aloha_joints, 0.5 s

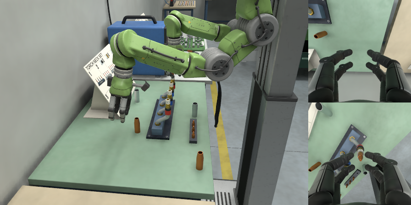R joints -13 -58 70 94 128 136 -76, 308 -145 186, 0 0 -100, -79 -61 0, 25, tips 18 -21 147, 18 21 146, -18 21 146, -18 -20 147. L joints 17 -22 59 76 135 131 26, 469 305 200, 17 0 -99, 0 100 0, 34, tips 18 25 147, 18 -25 146, -18 -25 146, -18 25 146. Torso joints 842. Base. Camera 230 1089 652, 13 -88 -45, -99 -13 -3
[0.303, -0.382, 1.037, 1.322, 2.362, 2.290, 0.448, 0.27, 0.018, 0.025, 0.147, 0.018, -0.025, 0.146, -0.018, -0.025, 0.146, -0.018, 0.025, 0.146, -0.229, -1.008, 1.230, 1.647, 2.240, 2.382, -1.328, 0.20, 0.018, -0.021, 0.147, 0.018, 0.021, 0.146, -0.018, 0.021, 0.146, -0.018, -0.020, 0.147, 0.842, 0.000, 0.000, 0.000]

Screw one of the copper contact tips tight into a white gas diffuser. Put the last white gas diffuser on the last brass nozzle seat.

[0.303, -0.383, 1.037, 1.321, 2.364, 2.287, 0.450, 0.27, 0.018, 0.025, 0.147, 0.018, -0.025, 0.146, -0.018, -0.024, 0.146, -0.018, 0.024, 0.146, -0.198, -1.115, 1.320, 1.611, 2.305, 2.289, -1.969, 0.20, 0.018, -0.021, 0.146, 0.018, 0.021, 0.146, -0.018, 0.021, 0.146, -0.018, -0.021, 0.147, 0.842, 0.000, 0.000, 0.000]
